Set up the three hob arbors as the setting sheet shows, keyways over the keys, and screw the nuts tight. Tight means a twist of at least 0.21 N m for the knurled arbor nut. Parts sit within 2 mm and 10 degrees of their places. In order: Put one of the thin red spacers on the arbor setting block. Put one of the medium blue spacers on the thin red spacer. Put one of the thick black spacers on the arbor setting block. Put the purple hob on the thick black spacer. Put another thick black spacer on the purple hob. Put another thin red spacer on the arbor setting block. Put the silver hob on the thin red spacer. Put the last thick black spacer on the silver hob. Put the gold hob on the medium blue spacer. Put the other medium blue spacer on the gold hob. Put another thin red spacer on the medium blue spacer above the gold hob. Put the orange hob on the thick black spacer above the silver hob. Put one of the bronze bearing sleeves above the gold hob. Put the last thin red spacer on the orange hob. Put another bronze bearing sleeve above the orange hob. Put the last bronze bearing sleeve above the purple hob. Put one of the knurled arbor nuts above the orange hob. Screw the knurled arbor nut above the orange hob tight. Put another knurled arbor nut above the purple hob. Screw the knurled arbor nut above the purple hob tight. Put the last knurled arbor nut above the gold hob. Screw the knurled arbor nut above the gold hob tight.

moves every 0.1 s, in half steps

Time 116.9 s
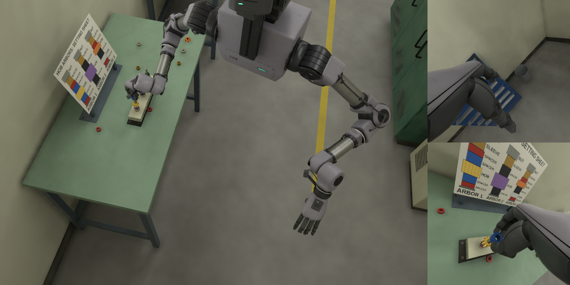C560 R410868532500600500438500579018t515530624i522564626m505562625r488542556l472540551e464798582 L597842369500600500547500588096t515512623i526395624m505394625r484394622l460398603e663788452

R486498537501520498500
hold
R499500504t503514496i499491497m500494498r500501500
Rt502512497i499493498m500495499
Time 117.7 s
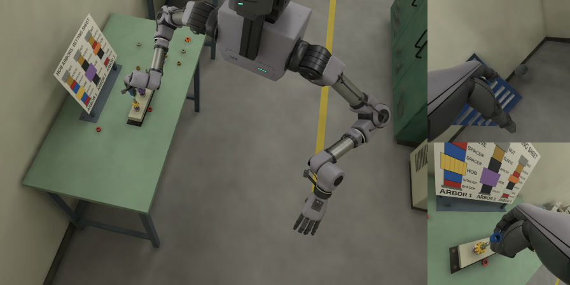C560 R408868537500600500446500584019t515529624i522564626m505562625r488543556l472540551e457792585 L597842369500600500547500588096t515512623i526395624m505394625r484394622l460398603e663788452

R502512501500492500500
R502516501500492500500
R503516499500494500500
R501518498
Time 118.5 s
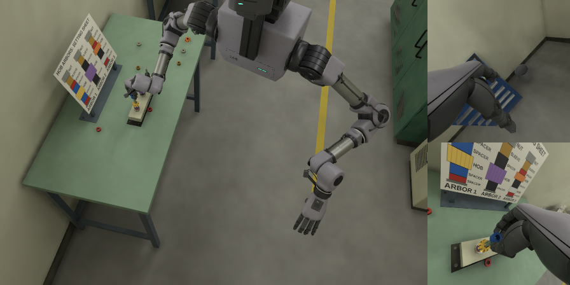C560 R409875537500600500441500581019t515529624i522564626m505562625r488543556l472540551e465800582 L597842369500600500547500588096t515512623i526395624m505394625r484394622l460398603e663788452

R500530500
R500532500
R500532500
R500532500
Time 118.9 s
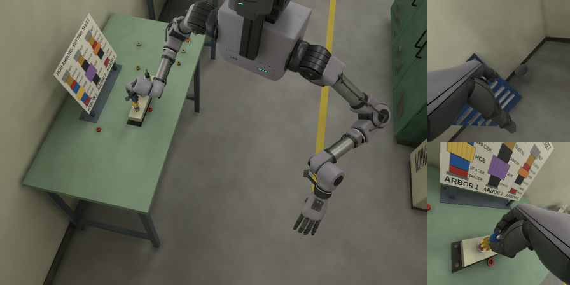C560 R409882537500600500441500581019t515529624i522564626m505562625r488543556l472540551e469805579 L597842369500600500547500588096t515512623i526395624m505394625r484394622l460398603e663788452

R500532500
R500526500t501512497m500495498
R500516500
R500508500
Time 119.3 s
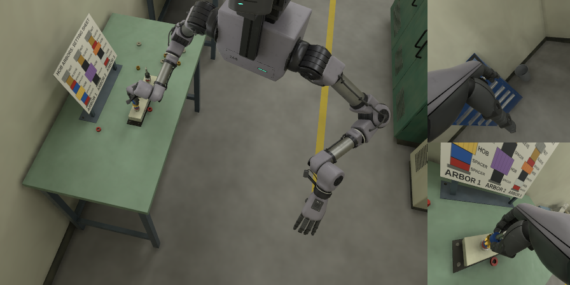C560 R409887537500600500441500581019t515529624i522564626m505562625r488543556l472540551e472808575 L597842369500600500547500588096t515512623i526395624m505394625r484394622l460398603e663788452

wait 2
Rt501509497i500494498m500496498
Rt500503499i500498499m500499499
R500500500t500499500i500501500m500501500
R500498500
R500490500t500499500i500501500m500501500
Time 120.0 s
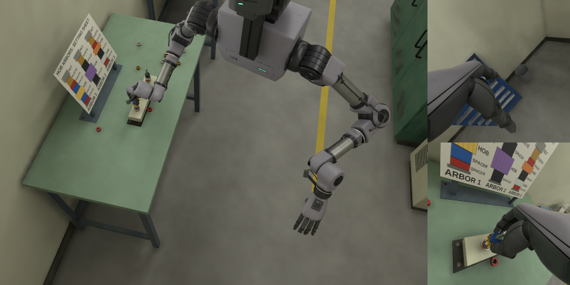C560 R409887537500600500441500581022t515527625i522565626m505564625r488543556l472540551e472808575 L597842369500600500547500588096t515512623i526395624m505394625r484394622l460398603e663788452

R500480500i500501500m500501500
R497452501t500497500i500503500m500503500
R497426501500502500500t500494500i501506500m500507500r500499503l500499502
R498416499500510500500t500492500i501508500m500509500r500498506l500499504
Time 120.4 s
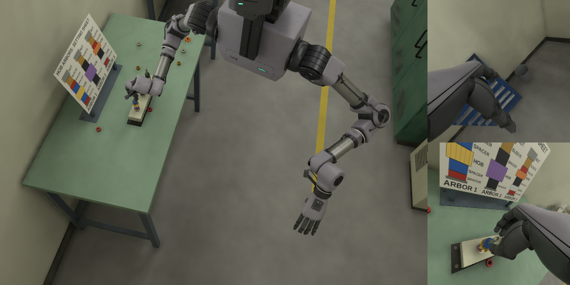C560 R409876537499600500442500582030t515523625i522569625m505568625r488543557l472539552e467802581 L597842369500600500547500588096t515512623i526395624m505394625r484394622l460398603e663788452

R503426499501522498500t500495500r500497507l500499504
R514462502501538498500m500504500r500498506l500499505
R527506507501550498500r500499504l500499504
R543552510501558498500r500500503l500499504
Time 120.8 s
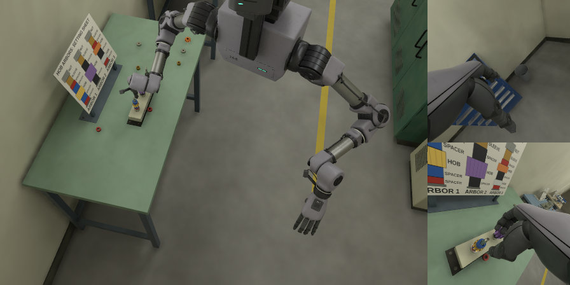C560 R412871538500600500468500595039t515520624i523574626m505574625r489540565l473538558e460797582 L597842369500600500547500588096t515512623i526395624m505394625r484394622l460398603e663788452

R553582513501560498500
R558600515500560500500r500500501
R559602513500558500500
R556598514500556500500
